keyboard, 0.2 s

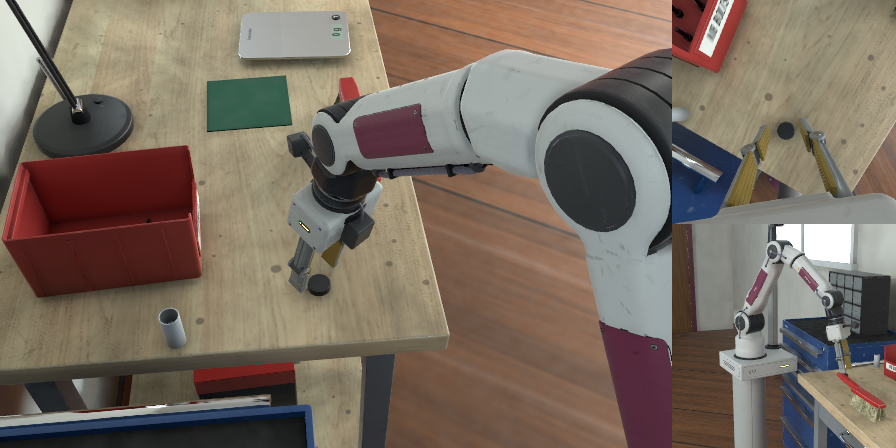R -29 715 589, -18 97 17, 70 0 71, 50. Camera 758, 0 73 68, 100 0 0

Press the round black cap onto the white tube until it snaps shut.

> d1 f8
